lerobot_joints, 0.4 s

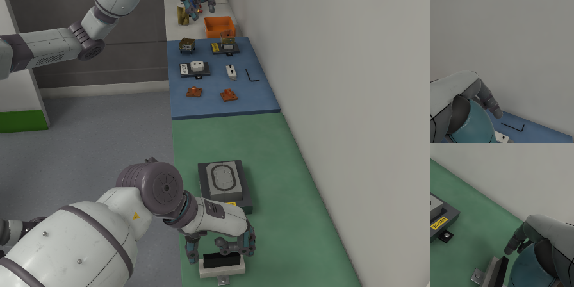R joints 130 97 -89 132 62 -70 54, 578 -477 56, 2 -1 -100, 97 -25 2, 62, tips 21 2 153, 21 114 154, 8 54 93. L joints 101 41 -26 110 49 -102 71, 810 241 269, 24 -42 -87, -90 -44 -3, 34, tips 21 -21 153, 21 -95 154, 8 -55 93. Torso joints 279. Camera 392 -910 718, 29 72 -63, 93 -37 0
{"right_j1.pos": 130.0, "right_j2.pos": 97.1, "right_j3.pos": -89.1, "right_j4.pos": 132.3, "right_j5.pos": 62.4, "right_j6.pos": -70.0, "right_j7.pos": 54.1, "right_grip.pos": 52, "right_thumb_x.pos": 21.0, "right_thumb_y.pos": 1.9, "right_thumb_z.pos": 153.2, "right_index_x.pos": 20.9, "right_index_y.pos": 113.5, "right_index_z.pos": 154.3, "right_middle_x.pos": 8.2, "right_middle_y.pos": 54.1, "right_middle_z.pos": 93.0, "left_j1.pos": 100.8, "left_j2.pos": 41.3, "left_j3.pos": -25.7, "left_j4.pos": 109.7, "left_j5.pos": 49.4, "left_j6.pos": -101.7, "left_j7.pos": 71.3, "left_grip.pos": 29, "left_thumb_x.pos": 21.1, "left_thumb_y.pos": -20.6, "left_thumb_z.pos": 152.8, "left_index_x.pos": 21.5, "left_index_y.pos": -95.4, "left_index_z.pos": 154.1, "left_middle_x.pos": 8.4, "left_middle_y.pos": -54.6, "left_middle_z.pos": 92.9, "t1.pos": 279.1}

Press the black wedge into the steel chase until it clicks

{"right_j1.pos": 129.6, "right_j2.pos": 97.2, "right_j3.pos": -89.4, "right_j4.pos": 132.3, "right_j5.pos": 61.8, "right_j6.pos": -69.4, "right_j7.pos": 54.4, "right_grip.pos": 51, "right_thumb_x.pos": 21.0, "right_thumb_y.pos": 3.8, "right_thumb_z.pos": 153.2, "right_index_x.pos": 20.9, "right_index_y.pos": 111.1, "right_index_z.pos": 154.3, "right_middle_x.pos": 8.2, "right_middle_y.pos": 54.1, "right_middle_z.pos": 93.1, "left_j1.pos": 100.8, "left_j2.pos": 41.3, "left_j3.pos": -25.7, "left_j4.pos": 109.7, "left_j5.pos": 49.4, "left_j6.pos": -101.6, "left_j7.pos": 71.3, "left_grip.pos": 29, "left_thumb_x.pos": 21.0, "left_thumb_y.pos": -20.5, "left_thumb_z.pos": 152.8, "left_index_x.pos": 21.6, "left_index_y.pos": -96.1, "left_index_z.pos": 154.1, "left_middle_x.pos": 8.6, "left_middle_y.pos": -54.7, "left_middle_z.pos": 92.6, "t1.pos": 279.1}
